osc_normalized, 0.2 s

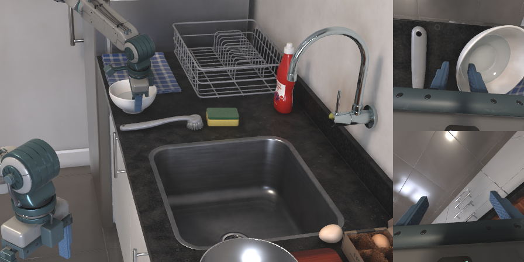R 724 -239 1085, 0 0 -100, 0 100 0, 110. L 320 592 935, -20 19 -96, -68 68 28, 33. Camera 1368 -842 1847, -44 75 -49, 85 52 4

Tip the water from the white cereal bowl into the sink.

[0.000, 0.000, 0.000, 0.000, 0.000, 0.000, -1.00, -0.001, 0.002, -0.004, -0.004, 0.003, 0.000, 0.56]
